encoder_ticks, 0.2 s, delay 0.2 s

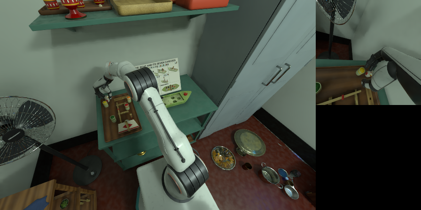R joints -15 47 68 23 48 -76, 771 289 125, -1 -1 -100, 57 82 -1, 43, tips 21 34 177, 34 98 178, 9 98 178, -14 57 94, -30 56 84. Torso joints 505. Base. Camera 15 130 788, 61 -23 -76, -35 -94 0
1883,2582,2824,2312,2594,1188,43,21,34,177,34,98,178,9,98,178,-14,57,94,-30,56,84,505,0,0,2048

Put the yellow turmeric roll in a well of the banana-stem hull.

1860,2659,2747,2325,2604,1166,43,21,34,177,34,99,178,9,98,178,-14,57,93,-30,56,84,505,0,0,2048
